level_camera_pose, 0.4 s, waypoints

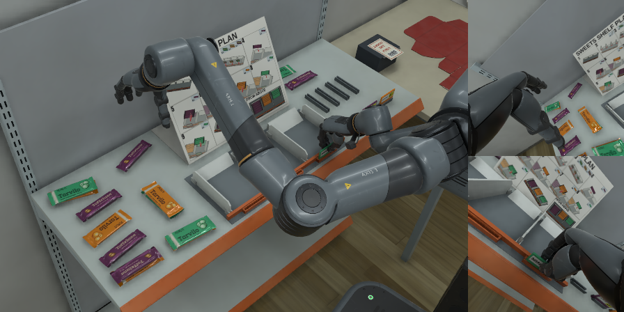R 317 1151 1132, -2 100 8, -69 -7 72, 0, tips 16 39 123, 24 54 124, 6 53 124, -13 42 57. L -157 796 889, -1 100 0, 66 1 -75, 96, tips 17 13 122, 29 -106 123, 6 -107 125, -18 -107 121. Base. Camera 1194, 2 73 69, 100 -3 0
R579788533498600508431493572000t500500500i500500500m500500500r500500500 L461699472499600500566501425096t500500500i500500500m500500500r500500500 B500500500

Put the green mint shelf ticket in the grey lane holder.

R580788533495600506431492572000t504522490i499488495m500489494r500499500
